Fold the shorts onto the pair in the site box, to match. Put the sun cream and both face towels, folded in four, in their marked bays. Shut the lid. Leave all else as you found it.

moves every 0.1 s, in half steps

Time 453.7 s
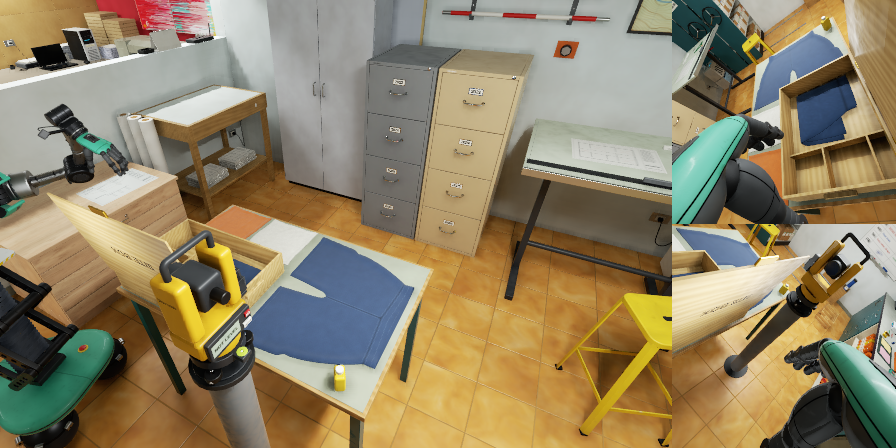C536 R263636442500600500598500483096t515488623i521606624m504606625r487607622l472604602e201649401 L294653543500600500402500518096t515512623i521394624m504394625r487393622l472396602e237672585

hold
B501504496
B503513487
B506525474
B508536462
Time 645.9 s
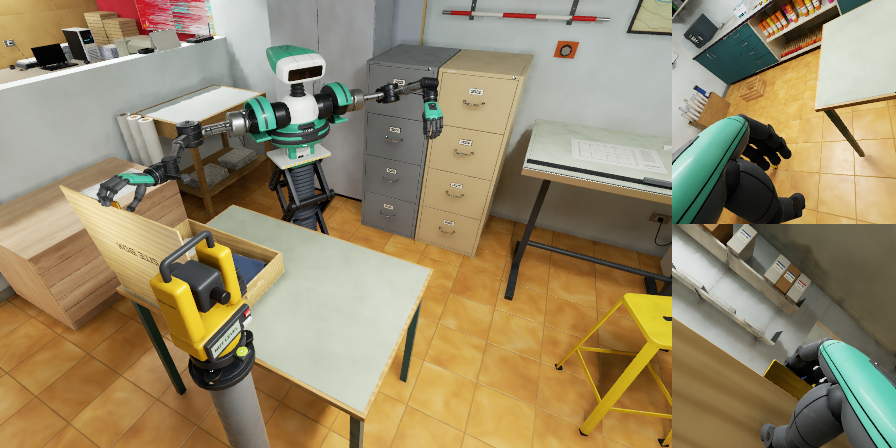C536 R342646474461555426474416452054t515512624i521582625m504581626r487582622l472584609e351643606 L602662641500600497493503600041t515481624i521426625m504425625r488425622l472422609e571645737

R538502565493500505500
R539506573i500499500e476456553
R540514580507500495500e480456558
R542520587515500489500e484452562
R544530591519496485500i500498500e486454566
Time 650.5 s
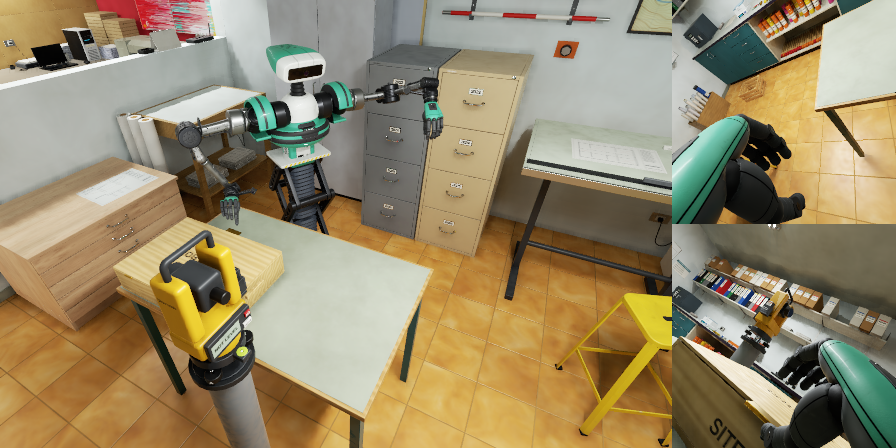C536 R390727575517557419512418445053t515513624i521581625m504581626r487582622l473584609e347648613 L602662641500600497493503600041t515481624i521426625m504425625r488425622l472422609e571645737

R478414539513500501500 Le500504500
R482420535511498502500
R486432528509500502500
R488456522507498501500
R493476510
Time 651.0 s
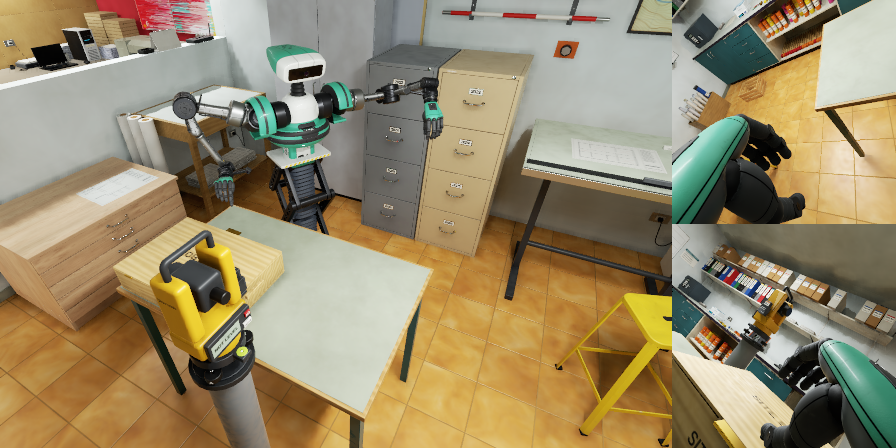C536 R386711583516564425514423437053t515513624i521581625m504581626r487582622l473584609e345622627 L603662641500600497493503600041t515481624i521426625m504425625r488425622l472422609e571646737

R497492503
hold
hold
hold
hold
R497498500
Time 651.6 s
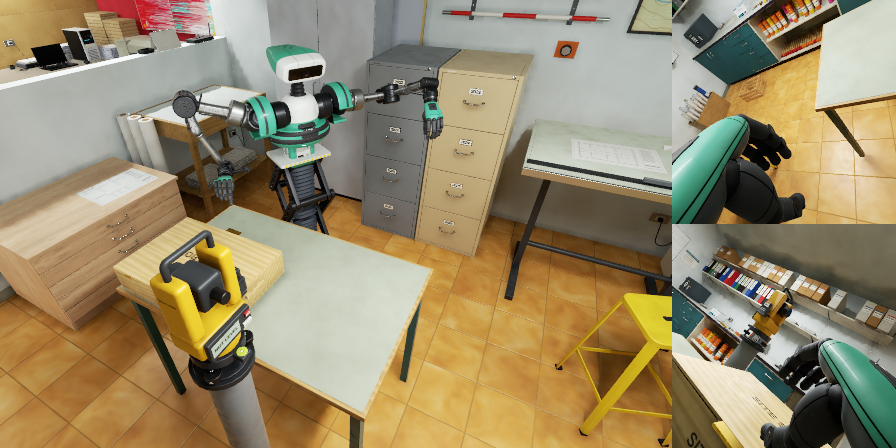C536 R386710584517564425514423438053t515513624i521581625m504581626r487582622l473584609e345621627 L603662641500600497493503600041t515481624i521426625m504425625r488425622l472422609e571646737

hold
hold
hold
hold
hold
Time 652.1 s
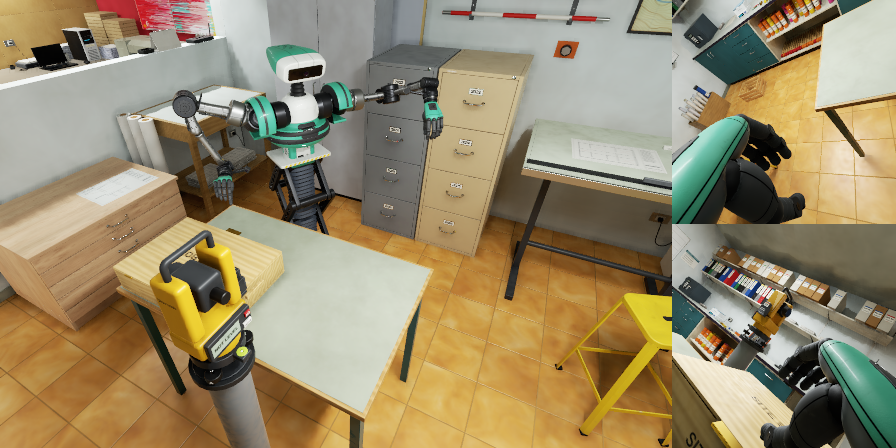C536 R385710584517564425514423438053t515513624i521581625m504581626r487582622l473584609e345621628 L602662641500600497493503600041t515481624i521426625m504425625r488425622l472422609e571646737

hold
hold
hold
hold
hold
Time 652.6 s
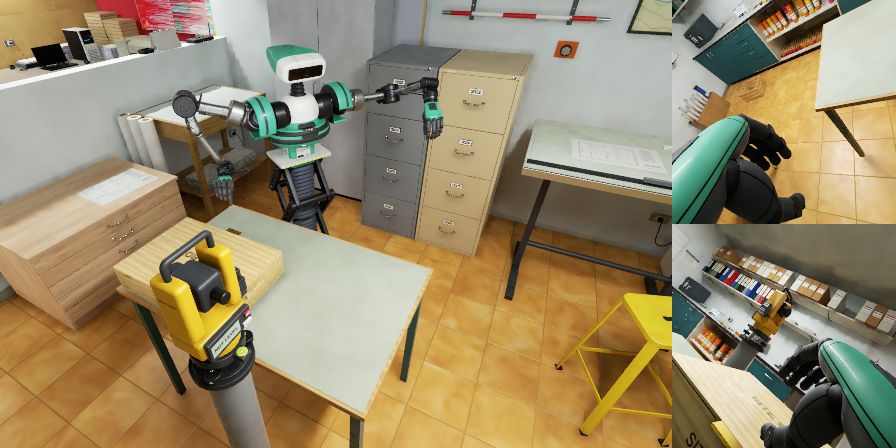C536 R385710584517564425514423438053t515513624i521581625m504581626r487582622l473584609e345621628 L602662641500600497493503600041t515481624i521426625m504425625r488425622l472422609e571646737

done
